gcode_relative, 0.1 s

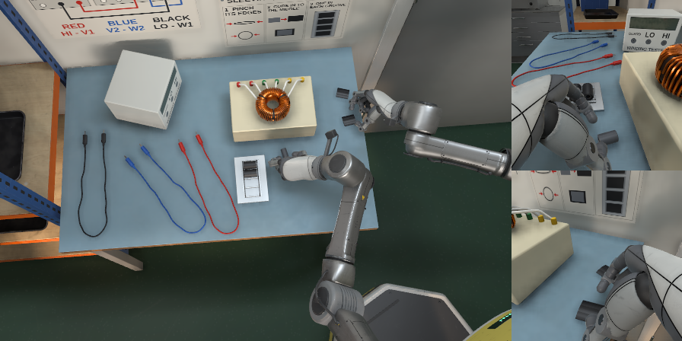R 735 -195 28, 20 54 -82, 94 -35 0, 20, tips 15 25 122, 17 76 123, 7 47 80, -11 43 71. L 746 40 27, 53 -17 -83, -30 -95 0, 17, tips 16 -27 122, 18 -74 123, 7 -47 80, -11 -43 72. Base. Camera 394 354 1382, 26 -15 -95, -56 -83 -2

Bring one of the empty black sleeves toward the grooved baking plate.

T1 G91 G1 X1.0 Y1.9 Z-6.7 A0.0 B0.0 C0.0 S20.8
T2 G91 G1 X1.6 Y-1.2 Z-6.0 A0.0 B0.0 C0.0 S17.2
